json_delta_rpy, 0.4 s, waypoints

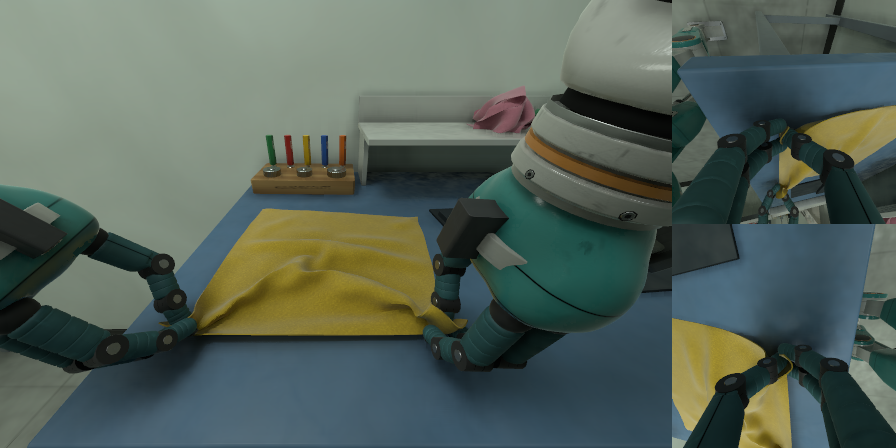R 322 -98 878, 21 7 -98, -98 0 -21, 0, tips 0 -4 146, 12 2 146, -12 6 147. L 323 148 877, 18 -46 -87, 98 0 21, 0, tips 0 5 146, 12 -6 148, -12 -3 147. Base. Head 0 31. Camera 198 0 1058, 85 0 -52, 0 -100 0

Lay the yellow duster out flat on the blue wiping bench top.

{"right": {"position": {"x": 0.1, "y": -0.4, "z": 0.1}, "rotation": {"roll": -0.1, "pitch": 0.0, "yaw": 0.0}, "grip": 0.28, "thumb": {"thumb_x": 0.0, "thumb_y": -22.5, "thumb_z": -1.0}, "index": {"index_x": 0.0, "index_y": 23.4, "index_z": -0.2}, "middle": {"middle_x": 0.0, "middle_y": 19.1, "middle_z": -1.2}}, "left": {"position": {"x": 0.0, "y": 0.4, "z": 0.1}, "rotation": {"roll": 0.1, "pitch": 0.0, "yaw": 0.0}, "grip": 0.28, "thumb": {"thumb_x": 0.0, "thumb_y": 22.0, "thumb_z": -1.2}, "index": {"index_x": 0.0, "index_y": -19.5, "index_z": -1.8}, "middle": {"middle_x": 0.0, "middle_y": -22.2, "middle_z": -0.9}}, "base": {"forward": 0.0, "left": -0.1, "turn_left": 0.0}, "head": {"pan": 0.0, "tilt": -0.2}}
